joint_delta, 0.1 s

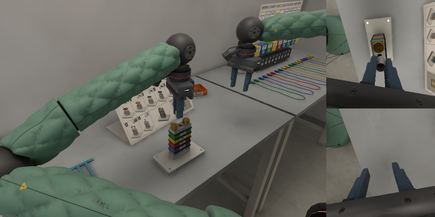R joints 126 29 -102 110 -59 86 -36, 631 7 220, 0 0 -100, 93 38 0, 46. L joints 111 65 -82 128 114 -105 -20, 539 292 202, 0 0 -100, 100 5 0, 16. Torso joints 478. Camera -14 489 561, 83 -22 -51, -26 -96 -2

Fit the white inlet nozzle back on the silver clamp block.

R500499500500500500500500 L492494495506492510541484
